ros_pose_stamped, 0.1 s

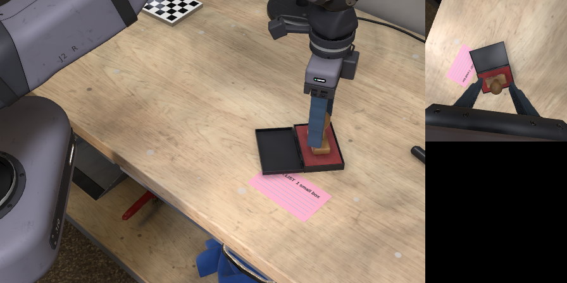R 537 283 63, 0 0 -100, 38 92 0, 72. Camera 349 -439 759, 0 71 -71, 100 -4 -4
pose: {position: {x: 0.5374, y: 0.2833, z: 0.0626}, orientation: {x: 0.194, y: 0.981, z: 0.000, w: 0.001}}
gripper: {position: 0.0721}

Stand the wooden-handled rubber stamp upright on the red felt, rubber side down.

pose: {position: {x: 0.5375, y: 0.2833, z: 0.0778}, orientation: {x: 0.194, y: 0.981, z: 0.000, w: 0.001}}
gripper: {position: 0.0786}
